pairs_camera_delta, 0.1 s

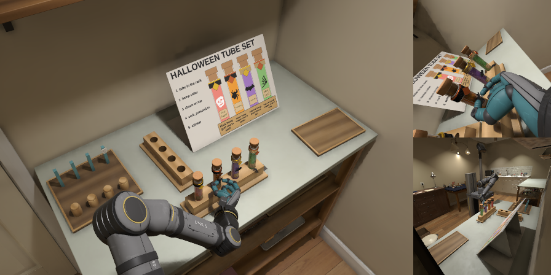R 38 129 1046, -53 -59 62, 81 -13 57, 7, tips 15 24 91, 15 51 92, 5 36 58. Base. Camera 960, 0 -67 -74

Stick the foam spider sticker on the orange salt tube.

position x=-1 y=-1 z=+1 grip=-3 thumb thumb_x=+0 thumb_y=+1 thumb_z=-1 index index_x=+0 index_y=-3 index_z=-1 middle middle_x=+0 middle_y=+0 middle_z=+0 | base forward=+0 left=+0 turn_left=+0.0
